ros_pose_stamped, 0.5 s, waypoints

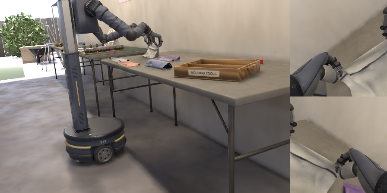R 623 -112 899, 16 5 -99, 98 -9 16, 0, tips 16 44 122, 21 58 125, 4 57 124, -12 53 121, -28 56 110. L 642 94 899, 15 -8 -98, -98 10 -16, 0, tips 17 -42 122, 21 -58 125, 4 -57 124, -13 -54 122, -28 -55 109. Base. Camera -506 -2321 1086, 39 89 -25, 90 -42 -8
right_pose: {position: {x: 0.6232, y: -0.1121, z: 0.8989}, orientation: {x: 0.734, y: 0.673, z: 0.079, w: 0.035}}
right_gripper: {position: 0.0000}
right_thumb: {thumb_x: 0.0159, thumb_y: 0.0444, thumb_z: 0.1217}
right_index: {index_x: 0.0208, index_y: 0.0582, index_z: 0.1252}
right_middle: {middle_x: 0.0040, middle_y: 0.0568, middle_z: 0.1240}
right_ring: {ring_x: -0.0123, ring_y: 0.0532, ring_z: 0.1214}
right_little: {little_x: -0.0280, little_y: 0.0556, little_z: 0.1095}
left_pose: {position: {x: 0.6420, y: 0.0937, z: 0.8990}, orientation: {x: -0.667, y: 0.740, z: -0.082, w: 0.028}}
left_gripper: {position: 0.0002}
left_thumb: {thumb_x: 0.0165, thumb_y: -0.0422, thumb_z: 0.1222}
left_index: {index_x: 0.0214, index_y: -0.0575, index_z: 0.1248}
left_middle: {middle_x: 0.0037, middle_y: -0.0574, middle_z: 0.1245}
left_ring: {ring_x: -0.0126, ring_y: -0.0536, ring_z: 0.1215}
left_little: {little_x: -0.0279, little_y: -0.0551, little_z: 0.1090}
base: {forward: 0.0000, left: 0.0000, turn_left: 0.000}

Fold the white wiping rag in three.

right_pose: {position: {x: 0.6485, y: -0.1132, z: 0.8736}, orientation: {x: 0.735, y: 0.674, z: 0.071, w: 0.026}}
right_thumb: {thumb_x: 0.0169, thumb_y: 0.0525, thumb_z: 0.1182}
right_index: {index_x: 0.0207, index_y: 0.0502, index_z: 0.1226}
right_middle: {middle_x: 0.0042, middle_y: 0.0550, middle_z: 0.1231}
right_ring: {ring_x: -0.0123, ring_y: 0.0536, ring_z: 0.1214}
left_pose: {position: {x: 0.6682, y: 0.0915, z: 0.8730}, orientation: {x: -0.667, y: 0.740, z: -0.078, w: 0.022}}
left_gripper: {position: 0.0000}
left_thumb: {thumb_x: 0.0164, thumb_y: -0.0518, thumb_z: 0.1185}
left_index: {index_x: 0.0208, index_y: -0.0498, index_z: 0.1219}
left_middle: {middle_x: 0.0039, middle_y: -0.0547, middle_z: 0.1235}
left_ring: {ring_x: -0.0126, ring_y: -0.0540, ring_z: 0.1215}
left_little: {little_x: -0.0279, little_y: -0.0559, little_z: 0.1091}
base: {forward: 0.0001, left: 0.0000, turn_left: 0.000}
